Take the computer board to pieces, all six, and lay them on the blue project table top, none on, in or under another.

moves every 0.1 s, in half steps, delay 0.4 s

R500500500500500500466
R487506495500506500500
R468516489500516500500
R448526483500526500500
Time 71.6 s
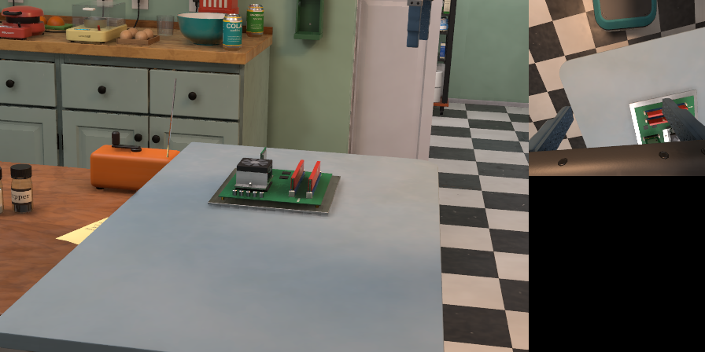C517 R572553659500600500469500405110e650480611

R439532478500534500500
R434534476500536500500
R433536475500536500500
R430536475499536501500
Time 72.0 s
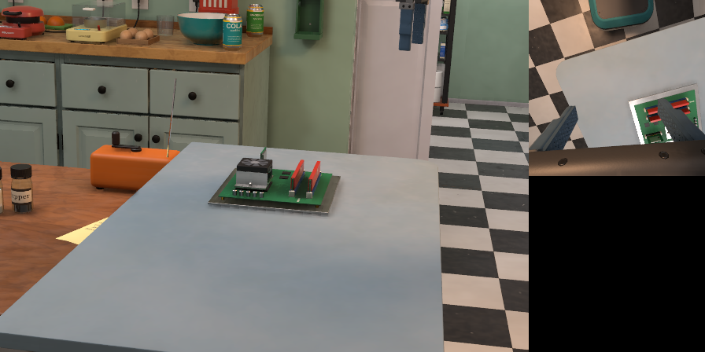C517 R566556656500600500459500409089e646480613

R430536475500536503500
R430536475501536501500
R429536476500538500500
R426536476499538501500
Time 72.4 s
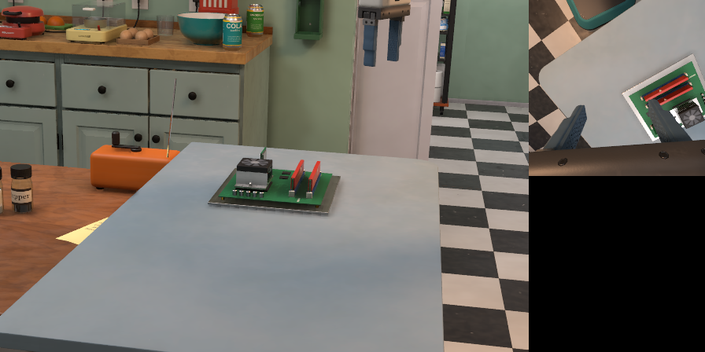C517 R551564651500600500436500424076e634482616

R427538475499536501500
R432536473500536503500
R434536474501536501500
R436538475500536500500
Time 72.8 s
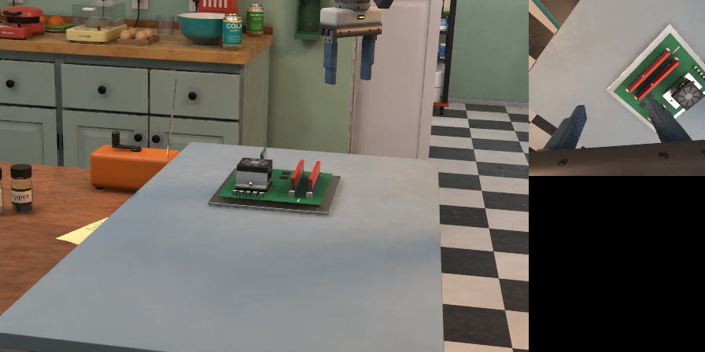C517 R536572645500600501417501445076e620486619

R434542476499536501500
R436544478500536503500
R440546477501536501500
R440550477500536500500
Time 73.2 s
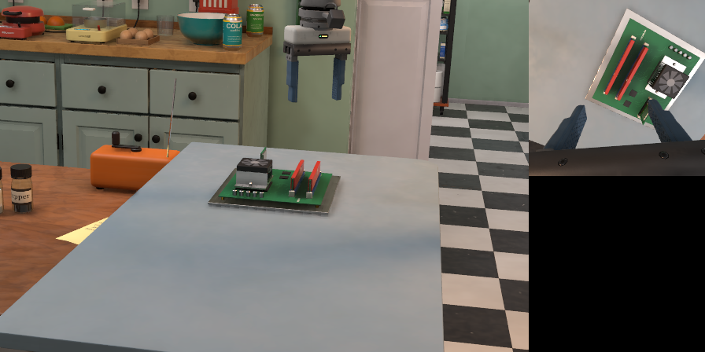C517 R521580639501600501405501469076e606492619

R441554478499536501500
R450548484499532501500
R464536487501524501500
R479520492501514501500
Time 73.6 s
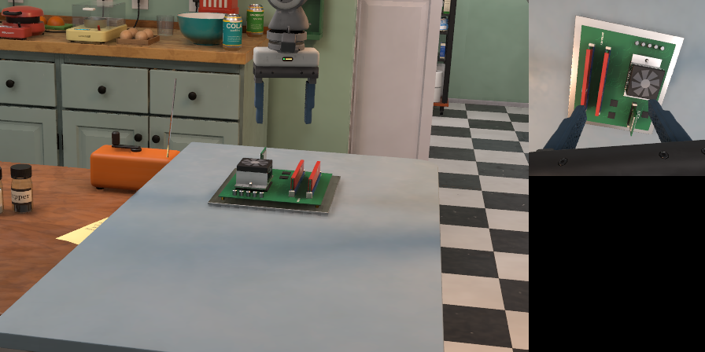C517 R506592633501600501400501500076e593501619

R492506497
R499500501499502501500
hold
R500500500
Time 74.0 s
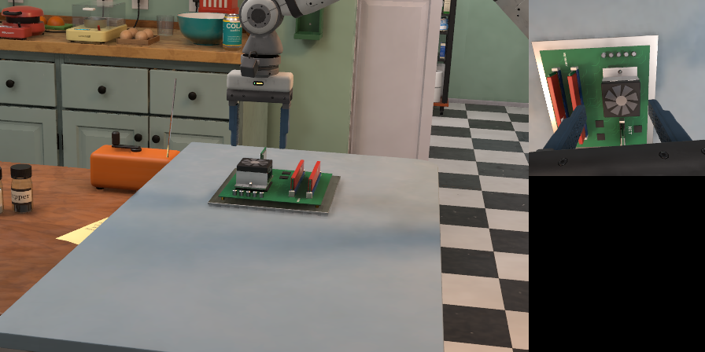C517 R499599631500600501401500515076e585508618

R501510501
R500526506
R498540507500502500500
R498546507
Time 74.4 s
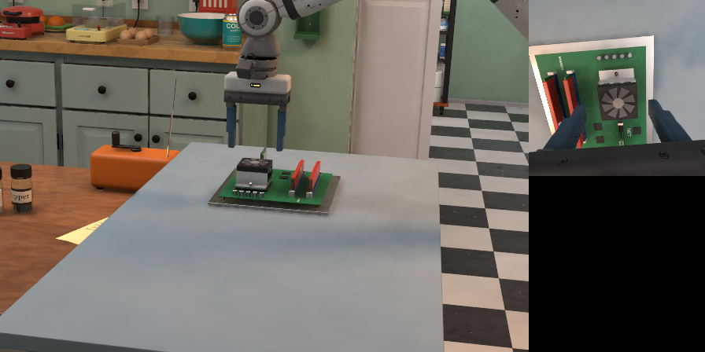C517 R499599631500600500401500516076e585508618

R500540503
R499530501
R500516500
hold
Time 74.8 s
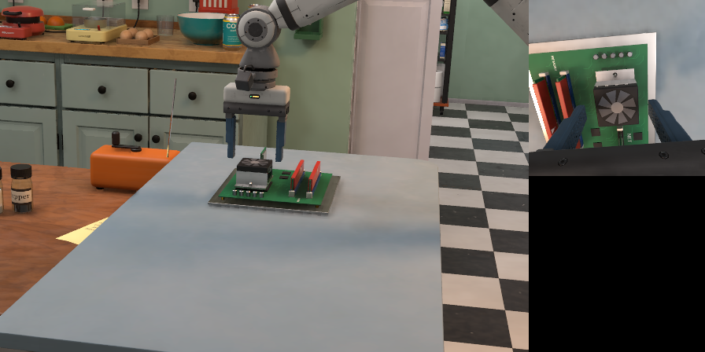C517 R499608632500600500401500517076e582511619

hold
R500500500500500500460
R500500500500500500460
R500500500500500500460
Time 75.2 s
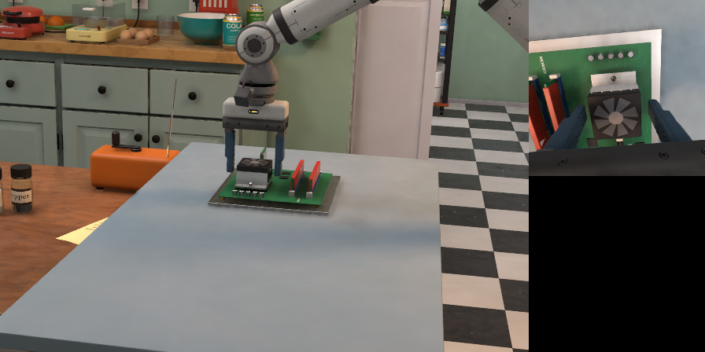C517 R499611633500600500401500517076e581512620

R500500500500500500460
R499500501500500500460
R499500501500500500490
R499498501500500500490
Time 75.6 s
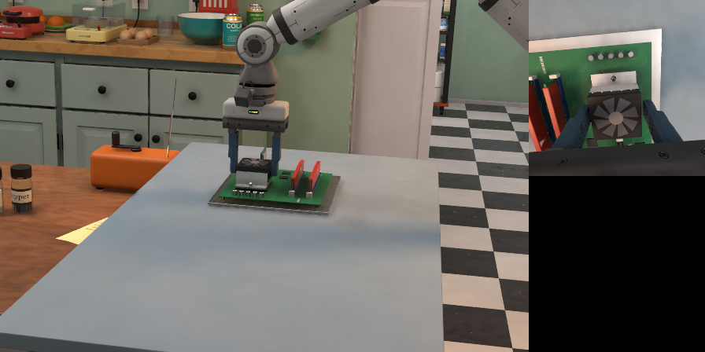C517 R499611632500600500401500517056e581512620

R499492501500500500490
R499486501
R500478500
R500474500
R500474500
R500478500
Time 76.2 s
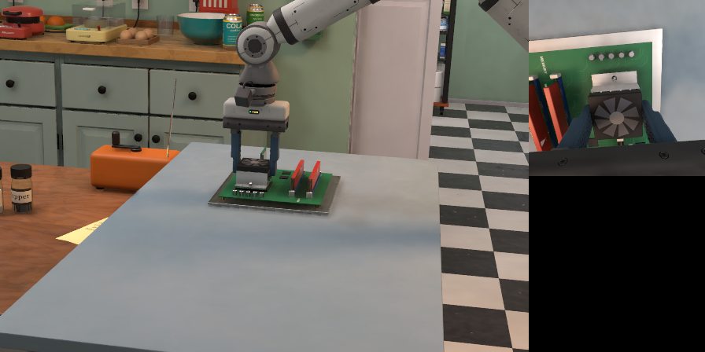C517 R499610633500600500401500517056e581512620

R500486500
hold
hold
R500496500
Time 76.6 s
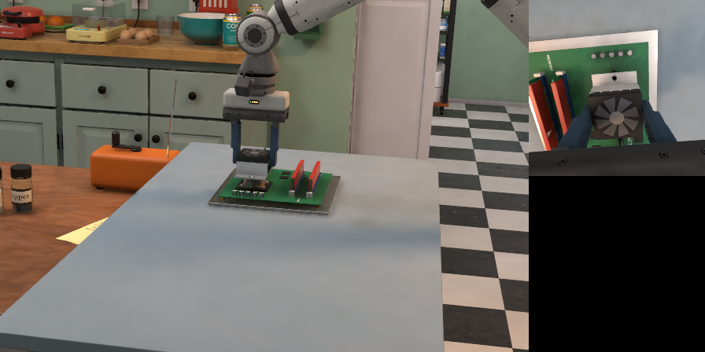C517 R499605633500600500401500517056e583510619

R500478500
R500460506
R501460540
R501470578
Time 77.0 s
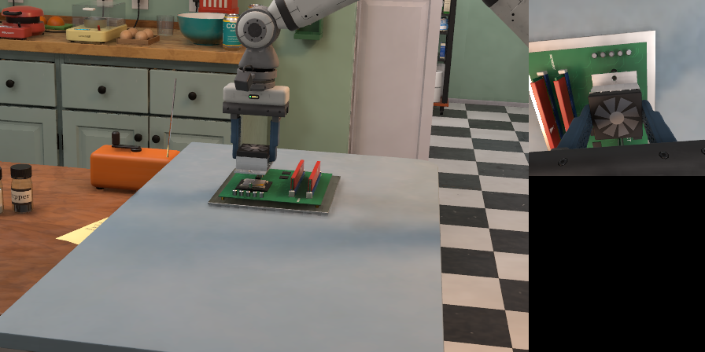C517 R499604633500600500401500517056e583510619

R502484602
R502494608
R502502610
R500506612
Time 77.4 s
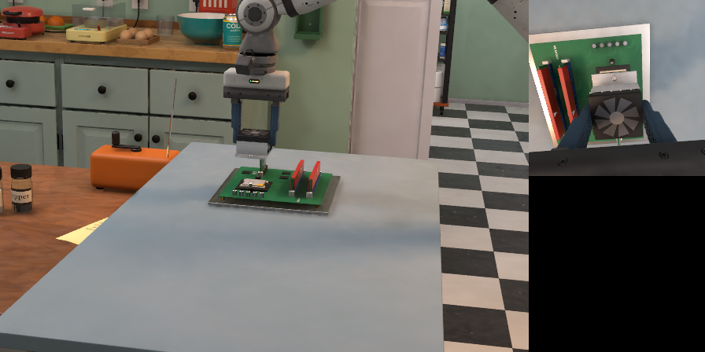C517 R498596644500600500401500517056e584509623

R502508613
R503514609
R504538592
R503564571
